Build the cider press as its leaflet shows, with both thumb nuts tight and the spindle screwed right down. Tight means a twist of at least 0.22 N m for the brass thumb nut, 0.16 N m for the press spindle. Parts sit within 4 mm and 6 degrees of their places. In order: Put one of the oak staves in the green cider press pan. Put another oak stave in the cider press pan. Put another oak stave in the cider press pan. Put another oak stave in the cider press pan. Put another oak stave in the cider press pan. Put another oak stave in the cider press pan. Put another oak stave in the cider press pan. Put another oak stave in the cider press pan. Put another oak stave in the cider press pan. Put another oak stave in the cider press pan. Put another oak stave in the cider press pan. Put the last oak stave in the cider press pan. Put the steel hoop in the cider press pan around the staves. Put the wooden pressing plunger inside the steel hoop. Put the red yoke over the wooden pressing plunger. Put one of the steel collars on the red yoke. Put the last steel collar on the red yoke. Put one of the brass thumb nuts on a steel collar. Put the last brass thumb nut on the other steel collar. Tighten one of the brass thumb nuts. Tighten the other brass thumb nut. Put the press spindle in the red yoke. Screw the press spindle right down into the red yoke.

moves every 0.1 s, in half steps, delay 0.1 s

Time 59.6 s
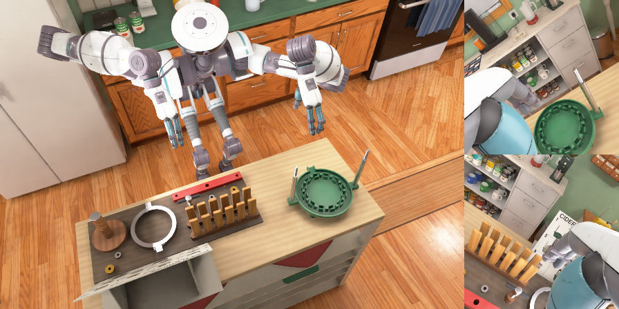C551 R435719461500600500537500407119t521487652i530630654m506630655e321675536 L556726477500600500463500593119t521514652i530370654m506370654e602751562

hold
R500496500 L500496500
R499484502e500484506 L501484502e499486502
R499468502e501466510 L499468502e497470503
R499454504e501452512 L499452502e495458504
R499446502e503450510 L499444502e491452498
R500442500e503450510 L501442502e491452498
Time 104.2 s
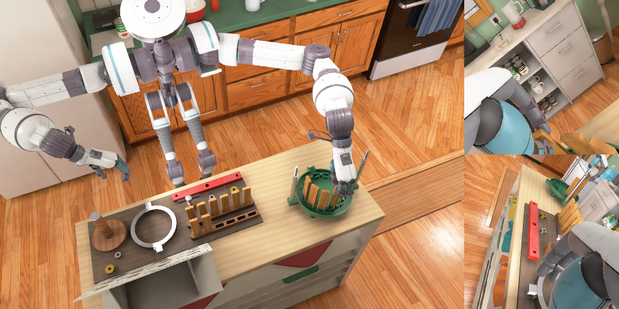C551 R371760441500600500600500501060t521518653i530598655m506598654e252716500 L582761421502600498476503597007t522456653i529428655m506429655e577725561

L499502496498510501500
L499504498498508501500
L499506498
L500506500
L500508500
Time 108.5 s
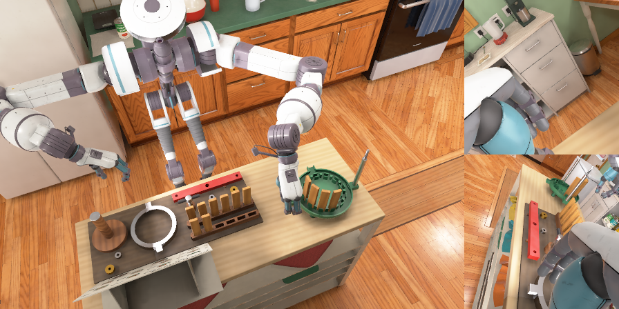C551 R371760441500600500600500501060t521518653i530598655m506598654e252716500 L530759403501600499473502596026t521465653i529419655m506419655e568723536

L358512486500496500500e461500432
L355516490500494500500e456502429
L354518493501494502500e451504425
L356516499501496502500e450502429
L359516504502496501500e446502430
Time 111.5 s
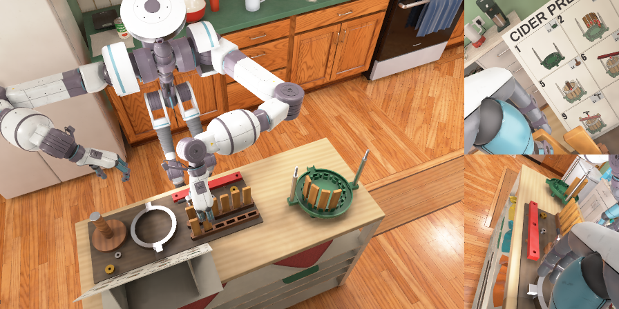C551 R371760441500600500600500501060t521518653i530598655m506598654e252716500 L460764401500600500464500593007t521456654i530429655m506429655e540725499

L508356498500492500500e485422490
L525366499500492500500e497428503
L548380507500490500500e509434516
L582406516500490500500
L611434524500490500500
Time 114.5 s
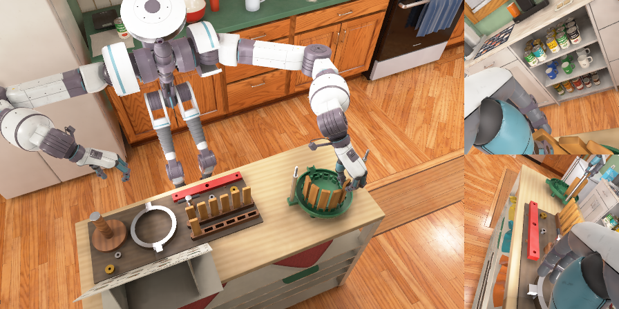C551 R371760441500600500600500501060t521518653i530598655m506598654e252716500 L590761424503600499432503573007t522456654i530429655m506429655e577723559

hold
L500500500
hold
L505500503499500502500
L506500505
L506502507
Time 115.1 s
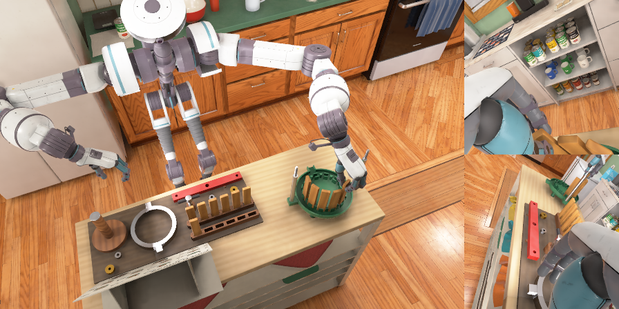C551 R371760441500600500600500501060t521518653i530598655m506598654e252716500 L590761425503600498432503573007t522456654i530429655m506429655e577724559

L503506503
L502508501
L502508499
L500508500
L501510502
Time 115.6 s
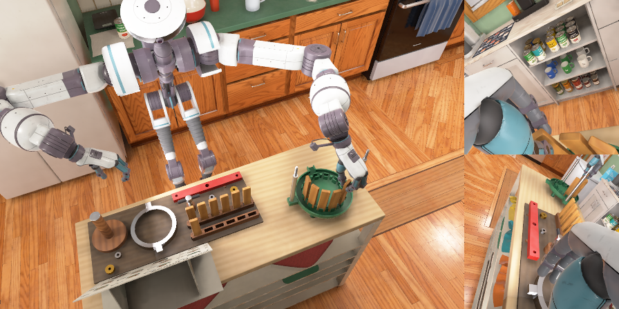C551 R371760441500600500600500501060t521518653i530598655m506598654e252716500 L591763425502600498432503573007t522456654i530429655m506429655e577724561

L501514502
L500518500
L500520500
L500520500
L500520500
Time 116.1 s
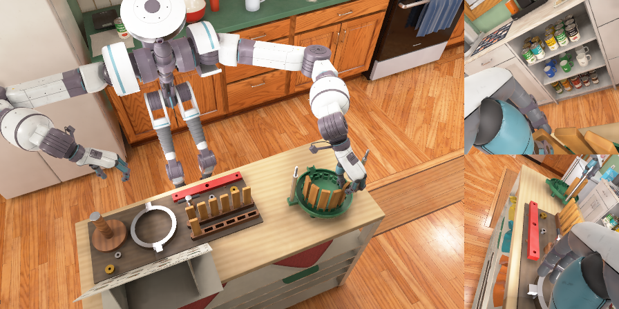C551 R371760441500600500600500501060t521518653i530598655m506598654e252716500 L591767426502600498432503573007t522456654i530429655m506429655e577726561

L498518501
hold
hold
L500502500
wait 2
Lt501492498i500505498m500503499
Lt499500500i500501500m500501500
Lt500501500i500499500m500499500
hold
Lt500500499i500499500m500499500
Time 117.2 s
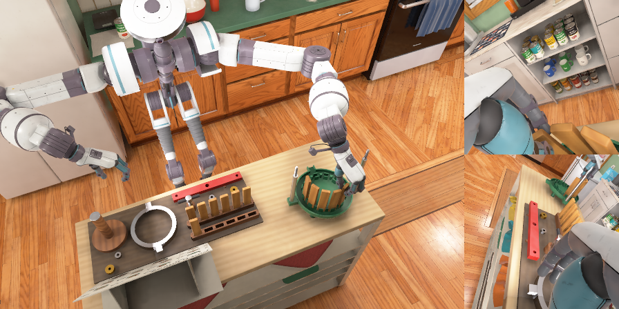C551 R371760441500600500600500501060t521518653i530598655m506598654e252716500 L591769426502600498432503573009t522458654i530428655m506429655e577727561

Lt500501500i500499500m500498500
Lt500505500i500495500m500494500
Lt500506499i500494499m500494499
Lt500503499i500496499
Li500499500m500499500
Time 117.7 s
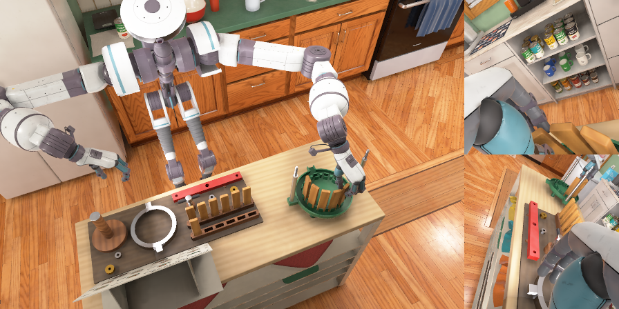C551 R371760441500600500600500501060t521518653i530598655m506598654e252716500 L591770426502600498432503573018t521462653i530423655m506423655e577727561

L500498500t500501500i500498500m500498500
L500494500t500503500i500497500m500497500
L498476501
L498448501501502502500
L491430497e499470488
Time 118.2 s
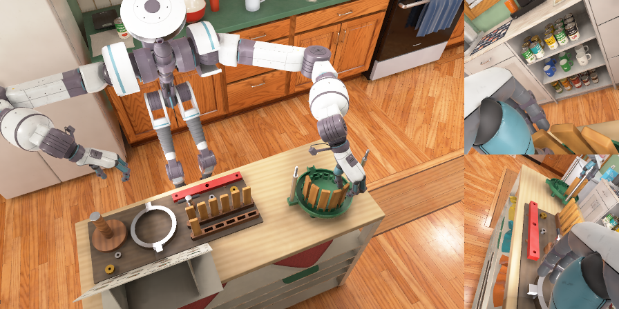C551 R371760441500600500600500501060t521518653i530598655m506598654e252716500 L591768426502600498432503573025t521465653i530419654m506419655e577727561

L478428490500504500500
L448450478500508500500
L413478467502508499500
L388504460502508499500e487500450
L378514455502510499500e484502446
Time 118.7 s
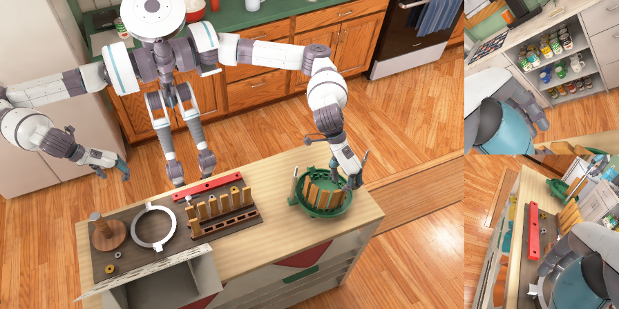C551 R371760441500600500600500501060t521518653i530598655m506598654e252716500 L581755422502600498435503576027t521466653i530419654m506419655e576722556

L378516455501510502500e481502443
L376508453501510502500e478502438
L376510455501510502500e474504433
L374508456500510500500e471504431
L373506458500510500500e469498432
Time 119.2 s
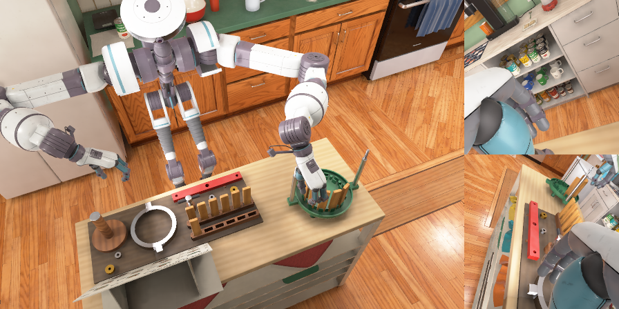C551 R371760441500600500600500501060t521518653i530598655m506598654e252716500 L550758411501600499442502581027t521466653i530419654m506419655e571723541

L368510462501510502500
L365508465501510502500
L364510471501510502500e458504429
L364512478500510500500e457500433
L365512488500510500500e456502436
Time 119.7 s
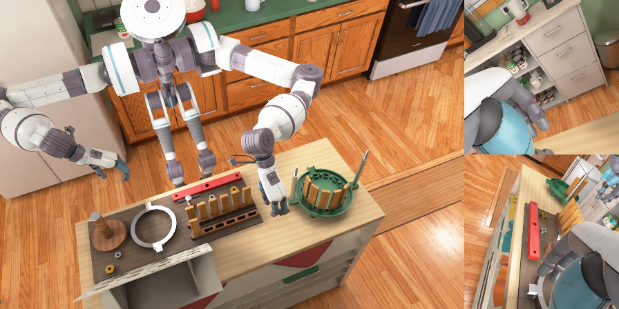C551 R371760441500600500600500501060t521518653i530598655m506598654e252716500 L517760402501600499449501586027t521466653i530419654m506419655e562724524

L367512493500510500500e455504438
L369514495502510501500e453506439
L367512493501510502500e448504438
L365510494501510502500e441504434
L363510495500510500500e437502435
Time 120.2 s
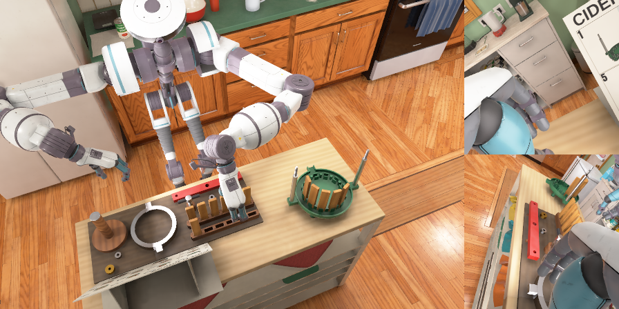C551 R371760441500600500600500501060t521518653i530598655m506598654e252716500 L484763400500600500457501590027t521466653i530419654m506419655e550725508

L366514491500510500500e430506433
L381514491500508500500e435506442
L407510496501506502500e447504455
L441504499501504502500
L473502502
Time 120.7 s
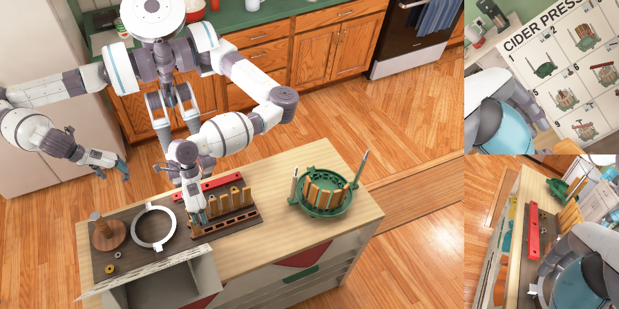C551 R370760441500600500600500501060t521518653i530598655m506598654e252716500 L453766398500600500463500593027t521466653i530419654m506419655e534725493

hold
hold
hold
L499524498500502500500
L499546498t500499500i500501500m500502500
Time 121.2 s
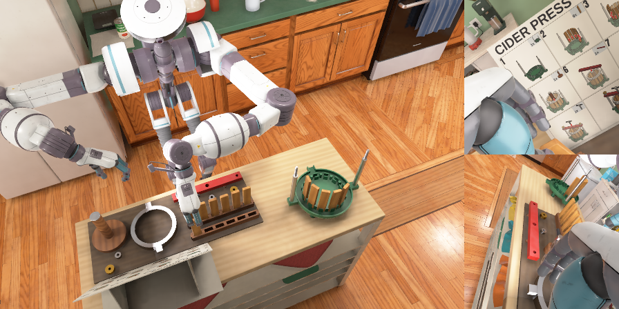C551 R371760441500600500600500501060t521518653i530598655m506598654e252716500 L449766398500600500464500593027t521466653i530419654m506419655e532726492

L499558498t500496500i500504500m500505500
L501544498m500505500
L500530500i500504500m500505500
L499514498t500497501i500504500m500505500e498502499
L499504498i500504500m500505500e500494500
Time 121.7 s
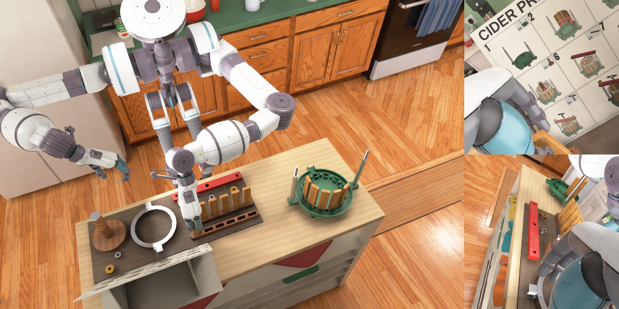C551 R371760441500600500600500501060t521518653i530598655m506598654e252716500 L449776398500600500465500594019t522462653i530423654m506424655e532732492

Lt500497500i500504500m500505500
Lt500495500i500504500m500505500
Lt500494500i500504500m500505500
Lt499500500i500505500m500500499
L502482501t500497499i500501500m500502499
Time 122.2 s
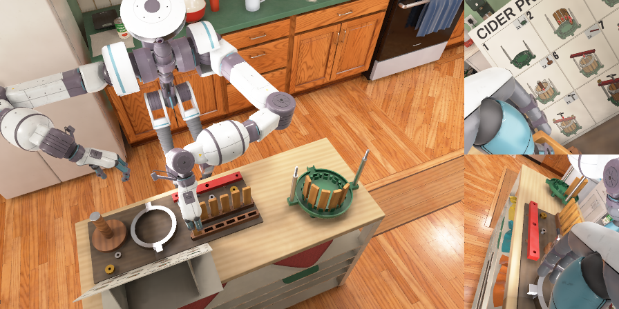C551 R371760441500600500600500501060t521518653i530598655m506598654e252716500 L449777398500600500465500594009t522459654i530428655m506430655e532731492

L504450501t500492497i499503498m500504498
L504410499500496500500t501485495i499505497m500505498
L501380498500492500500t501483495i499508497m500506498e491434490
L501364498500486500500e483420486
L503356495499484498500t501486496i500509497e474414483
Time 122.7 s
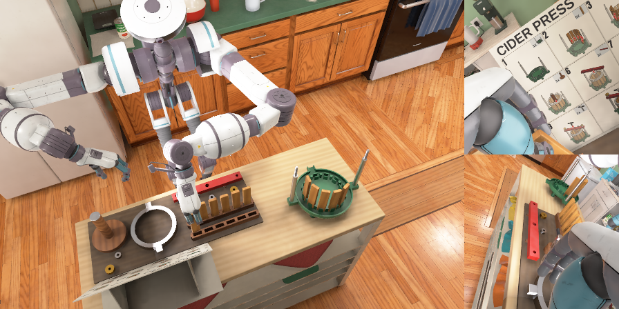C551 R371760441500600500600500501060t521518653i530598655m506598654e252716500 L450762398500600500462500593007t522457653i529429654m505430655e532724491

L515366500501482498500m501506497e481422491
L535376506501482498500e495428504
L568400518500480500500e521444523
L600426529500480500500
L623454535500482500500
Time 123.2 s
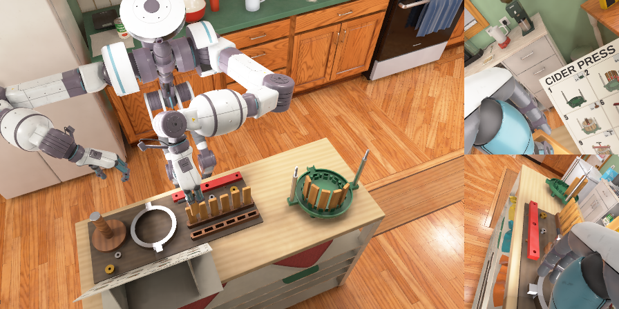C551 R370760441500600500600500501060t521518653i530598655m506598654e252716500 L457730399500600499449501586007t522457653i530429654m506431655e530706491

L634480536499484498500e573500564
L634502536501484498500e575508570
L632508538502484499500e571508573
L630506539502484499500e565510571
L632500538499484498500e561508574
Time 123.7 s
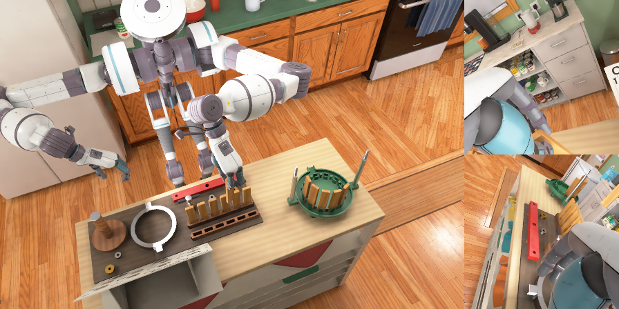C551 R371760441500600500600500501060t521518653i530598655m506598654e252715500 L489725408501600499437501577007t522457653i530429654m506431655e548705507

L632498536499484498500e554506572
L633492534500484500500e551504573
L632496532502484499500e546506570
L634502531501484498500e541508567
L634504529501484498500e536506565
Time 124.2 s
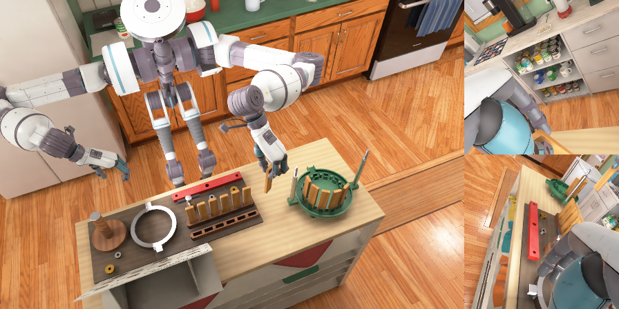C551 R371760441500600500600500501060t521518653i530598655m506598654e252716500 L522724416501600499427501568007t522457653i530429654m506431655e562707526

L637502526499484498500e533508563
Re500502500 L635508527500484500500e526506559
L632508530500484500500
L628494531498484499500
L627502534499484498500
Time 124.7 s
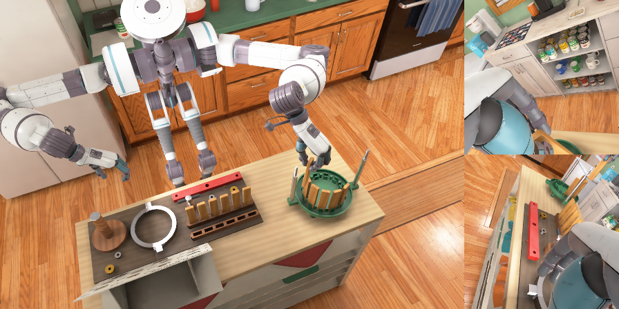C551 R371759441500600500600500501060t521518653i530598655m506598654e252716500 L556725423501600500418501557007t522457653i530429654m506431655e570709541

L627496534499484498500e515498545
Re500500500 L631496534499484498500
L620508533499484498500e513502538
Re499510498 L596532528501486498500e511514530
L561548517499486496500e508516527
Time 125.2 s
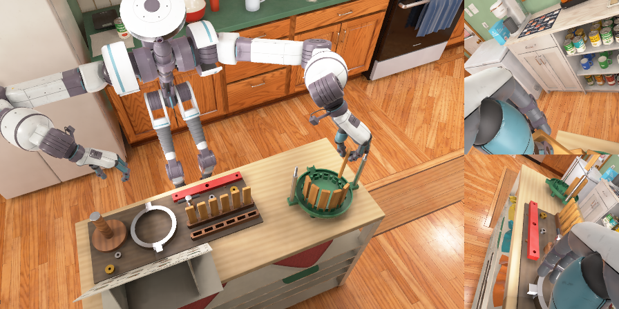C551 R371760441500600500600500501060t521518653i530598655m506598654e252716500 L588726432501600500411501545007t522457653i530429654m506431655e574711552

Re499490502 L529578506498486499500e507528517
L508620500499486498500e506544513
L501634496501486498500e504550505
L501614496499488498500e502542506
L498598501500492500500t500487496e502534506
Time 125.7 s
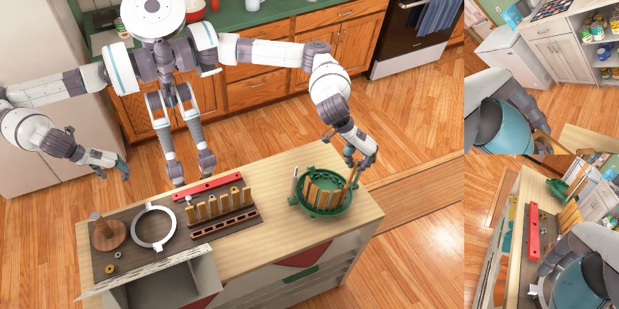C551 R371760441500600500600500501060t521518653i530598655m506598654e252716500 L597747434503600500406503534007t522457653i530429654m506431655e576718556

L499560504500494500500
L499528504
L498504501
hold
hold
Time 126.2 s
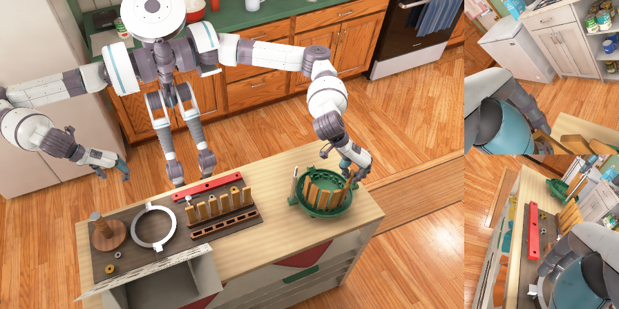C551 R371760441500600500600500501060t521518653i530598655m506598654e252716500 L597761434503600500404503529007t522457653i530429654m506431655e576723556

L499502498501506498500
L501504498505508496500
L499506498505506496500
L499506498
L500510500500502500500
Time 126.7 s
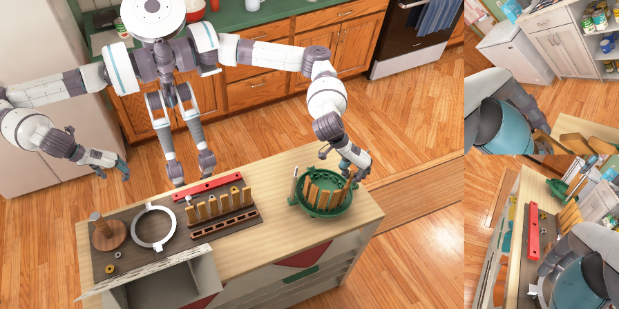C551 R371760441500600500600500501060t521518653i530598655m506598654e252716500 L597762434505600503406504533007t522457653i530429654m506431655e576723556

L501512502
L501514502
L501514502
L500518500
L500520500
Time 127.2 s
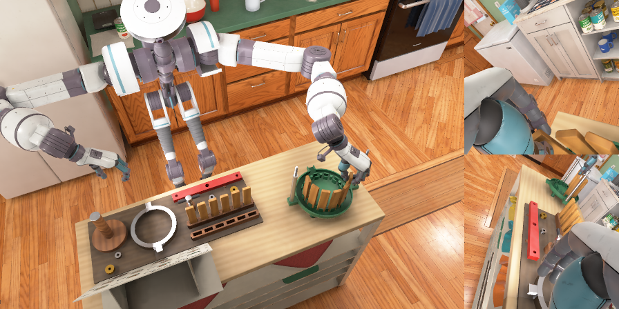C551 R371760441500600500600500501060t521518653i530598655m506598654e252716500 L597765434505600503406504534007t522457653i530429654m506431655e576724557

L500522500
L500520500
hold
hold
hold
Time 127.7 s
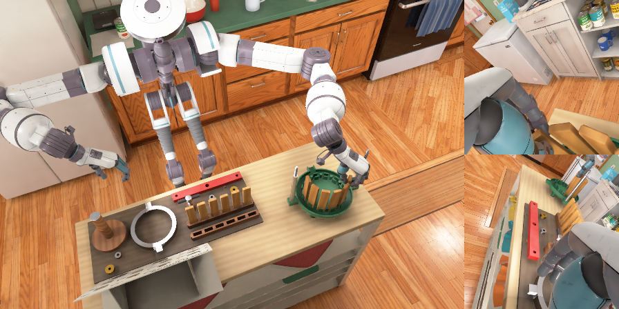C551 R371760441500600500600500501060t521518653i530598655m506598654e252716500 L597770434505600503406504534007t522457653i530429654m506431655e576726557

L500502500t499490497i500507498m500504498
Lt500497499i500502499m500502499
Lt500501500i500499500m500499500
hold
Li500499500m500499500
Lt500501500i500499500m500499500
Lt500503500i500497500m500497500
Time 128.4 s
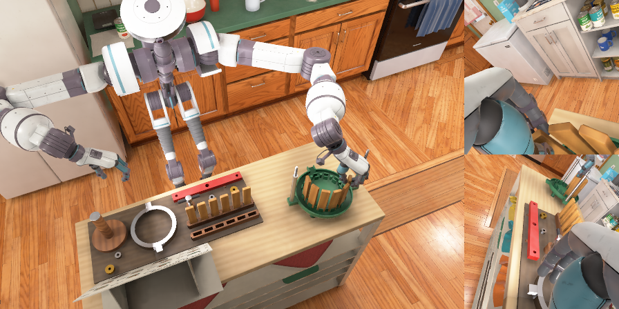C551 R371760441500600500600500501060t521518653i530598655m506598654e252716500 L597770434505600503406504534010t522459653i530427654m506429655e576726557

Lt500505500i500495500m500493500
Lt500504500
Lt500501500i500498500
L500498500i500499500
L498496501t500502500i500496500m500497499
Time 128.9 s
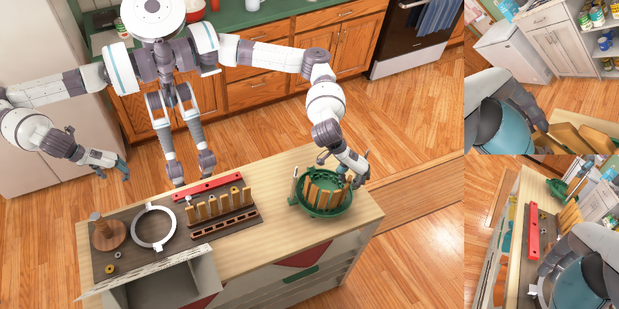C551 R371760441500600500600500501060t521518653i530598655m506598654e252716500 L597770434505600503406504534020t521463653i530422654m506422655e576726557

L498488501
L498462501i500497500
L496436499500502500500e499474498
L486426494503508497500e498470492
L469440486505516496500e496472480
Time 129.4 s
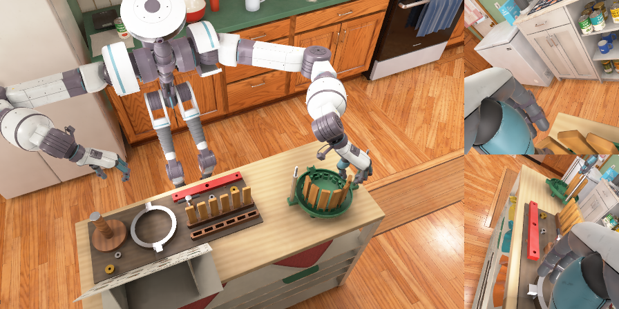C551 R371760441500600500600500501060t521518653i530598655m506598654e252716500 L596761434505600502406504535026t521465653i530419654m506419654e576724557

L439466470507520496500e492484471
L412486457508522493500e487490456
L392498444508524493500e481494441
L384512440510526493500e476500434
L382504441508526493500e474496433
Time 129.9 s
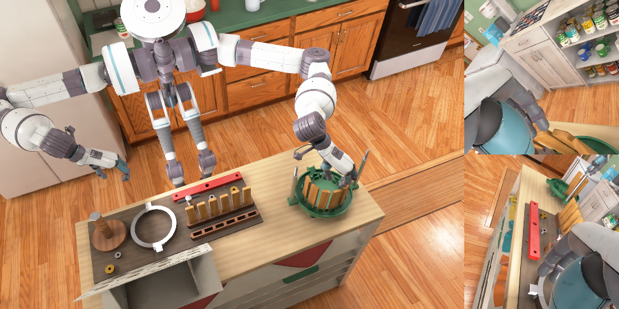C551 R371760441500600500600500501060t521518653i530598655m506598654e252716500 L577755425511599507415506552026t521465653i530419654m506419654e573720548

L379508450508528493500e472496433
L372508463508528493500e475498443
L365500475508528493500e473494445
L363508495511528495500e475498451
L363506509511528495500e481496464
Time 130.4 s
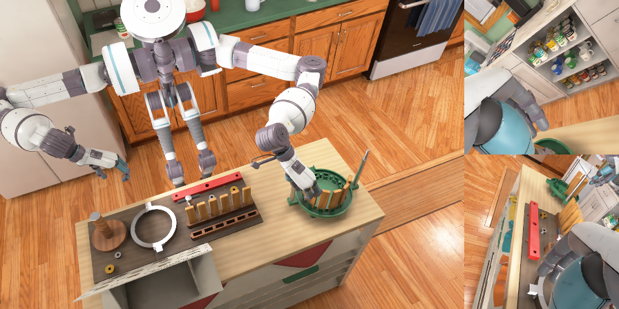C551 R371760441500600500600500501060t521518653i530598655m506598654e252716500 L546756415520597511430506571026t521465653i530419654m506419654e567719533

L369508528509528495500e486498475
L375504541509528495500e487496479
L379502548509526495500e484494475
L383506547511526495500e481492470
L393516540511524495500
